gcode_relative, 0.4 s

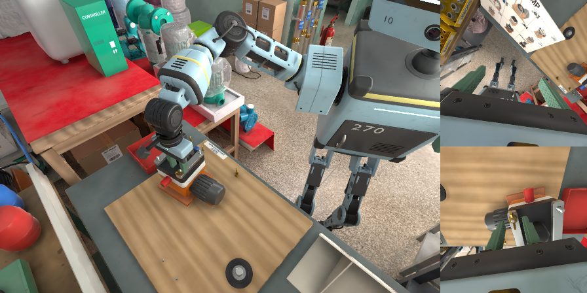R 407 -614 206, 0 1 -100, -31 -95 -1, 36. L 431 -20 480, 0 0 -100, 0 -100 0, 110. Base. Camera 782 -348 772, -64 -22 -74, -28 96 -3

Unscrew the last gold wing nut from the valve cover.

T1 G91 G1 X2.1 Y-0.2 Z-15.9
